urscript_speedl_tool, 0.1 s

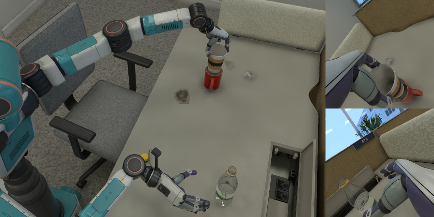R 130 944 491, 89 34 29, 30 0 -95, 93, tips 15 -10 122, 21 103 119, 4 105 123, -13 105 119, -28 102 98. L 250 899 1117, 2 100 -3, -92 0 -40, 73, tips 15 -4 122, 24 -92 122, 7 -91 123, -8 -29 65, -17 -31 58. Camera 1106, 1 75 66, 100 -1 0

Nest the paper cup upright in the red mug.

speedl(in_tool([0.000, 0.000, 0.000, 0.00, 0.00, 0.00]), a=5) # right
rq_move(0) # right
set_thumb([0.000, 0.000, 0.000]) # right
set_index([0.000, 0.000, 0.000]) # right
set_middle([0.000, 0.000, 0.000]) # right
set_ring([0.000, 0.000, 0.000]) # right
set_little([0.000, 0.000, 0.000]) # right
speedl(in_tool([-0.002, 0.004, 0.025, 0.00, 0.00, 0.00]), a=5) # left
rq_move(95) # left
set_thumb([0.000, 0.000, 0.000]) # left
set_index([0.000, 0.000, 0.000]) # left
set_middle([0.000, 0.000, 0.000]) # left
set_ring([0.000, 0.000, 0.000]) # left
set_little([0.000, 0.000, 0.000]) # left
